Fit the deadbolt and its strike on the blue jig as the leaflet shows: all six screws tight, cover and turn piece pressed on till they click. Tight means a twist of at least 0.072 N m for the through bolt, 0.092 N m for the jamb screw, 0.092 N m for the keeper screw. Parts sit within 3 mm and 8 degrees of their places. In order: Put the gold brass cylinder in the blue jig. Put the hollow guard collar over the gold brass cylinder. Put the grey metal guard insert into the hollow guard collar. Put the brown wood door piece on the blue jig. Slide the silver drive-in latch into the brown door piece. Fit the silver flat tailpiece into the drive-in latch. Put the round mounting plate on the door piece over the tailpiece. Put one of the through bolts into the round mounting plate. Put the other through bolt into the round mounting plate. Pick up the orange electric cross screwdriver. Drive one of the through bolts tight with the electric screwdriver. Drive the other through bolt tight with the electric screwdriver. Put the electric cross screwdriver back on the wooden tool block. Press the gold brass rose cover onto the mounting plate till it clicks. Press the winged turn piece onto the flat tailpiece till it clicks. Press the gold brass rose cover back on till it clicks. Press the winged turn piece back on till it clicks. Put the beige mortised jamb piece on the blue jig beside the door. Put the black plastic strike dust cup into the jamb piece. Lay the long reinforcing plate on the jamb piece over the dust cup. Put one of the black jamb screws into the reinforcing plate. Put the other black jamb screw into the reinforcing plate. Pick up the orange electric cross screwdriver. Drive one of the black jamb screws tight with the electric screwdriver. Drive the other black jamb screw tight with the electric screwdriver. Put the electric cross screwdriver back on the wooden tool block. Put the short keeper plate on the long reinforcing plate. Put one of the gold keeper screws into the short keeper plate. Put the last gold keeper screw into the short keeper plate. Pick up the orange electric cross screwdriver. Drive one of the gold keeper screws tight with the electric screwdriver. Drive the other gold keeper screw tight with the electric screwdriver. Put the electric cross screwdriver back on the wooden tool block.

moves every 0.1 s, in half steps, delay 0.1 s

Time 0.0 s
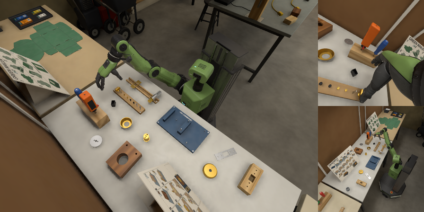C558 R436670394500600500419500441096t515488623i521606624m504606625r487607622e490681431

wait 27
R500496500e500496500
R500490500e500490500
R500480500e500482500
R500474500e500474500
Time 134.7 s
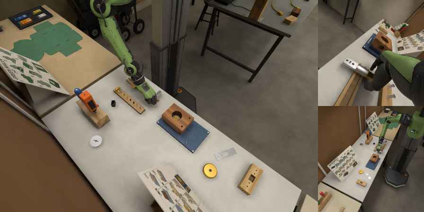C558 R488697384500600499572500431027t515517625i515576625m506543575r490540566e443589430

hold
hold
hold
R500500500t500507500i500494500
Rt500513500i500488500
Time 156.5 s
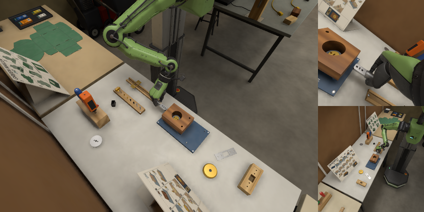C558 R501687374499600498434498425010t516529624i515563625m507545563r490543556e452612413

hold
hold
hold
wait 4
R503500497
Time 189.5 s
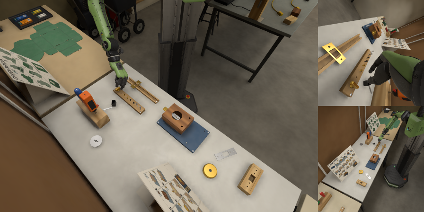C558 R444682399470590468574500432039t510512627i515589628m507544570r490542560e422586477

Rt504483496i500510497r500499505
Rr500499504
hold
hold
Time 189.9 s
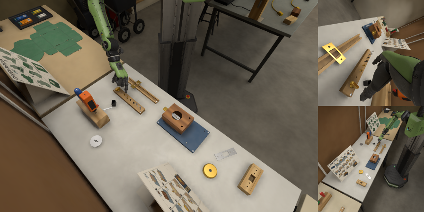C558 R444682399470590468574500432070t515489623i515605624m507544574r490540566e422586477

Rt500499500
hold
B500500505
B500500519
B500500538
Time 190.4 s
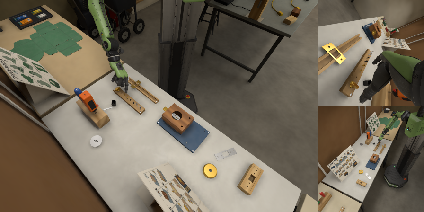C558 R445682398470590468574500433072t515488623i515605624m507544574r490540566e422586475

B500500555
R503498497 B500500564
B500500565
B500500559
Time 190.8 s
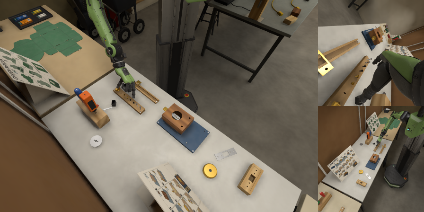C558 R459682384476590463584500446072t515488623i515605624m507544574r490540566e425586455

B500500547
B500500531
R499500503
hold
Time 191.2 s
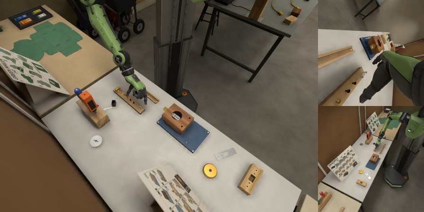C558 R471682376480590461590500456072t515488623i515605624m507544574r490540566e428586445

hold
R498500501
hold
hold
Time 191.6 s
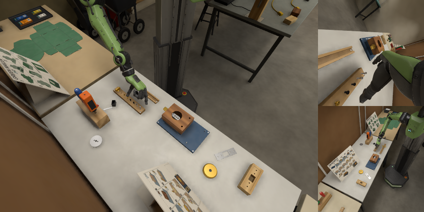C558 R471682376480590461590500456072t515488623i515605624m507544574r490540566e428586444

hold
hold
hold
hold
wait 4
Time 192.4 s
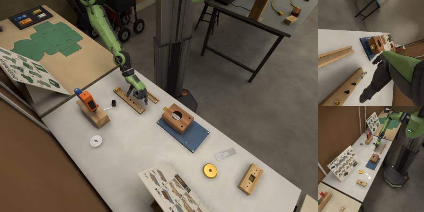C558 R471682376480590461590500456072t515488623i515605624m507544574r490540566e428586444

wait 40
R496500499501502502500t500506501i500494501
R491502497503506503500t500515501i500484500
R484502495505510503500t500515499i500483497
R477504493506516505500t500513494i500486489
R468508491508520504500t500511488i501487484
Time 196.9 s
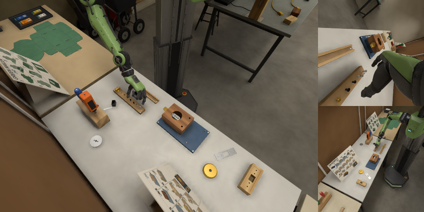C558 R469682375478590463588502452051t515501624i515590624m507544574r490540566e428585444

R463510491507522502500t501511485i501490488
R458510492506524500500t501512488i501490494
R456512493506526500500t501512493i501491498
R455514496506528498500t501509498i502488500
